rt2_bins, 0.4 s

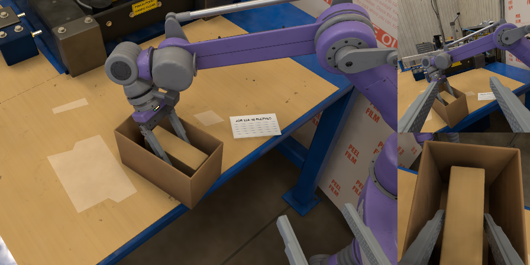R 536 -127 82, -43 26 -87, 53 85 0, 59. L 309 162 356, 31 -95 -7, -95 -31 -6, 80. Camera 442 404 817, 5 -63 -78, -100 -8 0

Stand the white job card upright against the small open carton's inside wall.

0 128 128 140 128 128 128 68 128 128 128 128 128 128 0
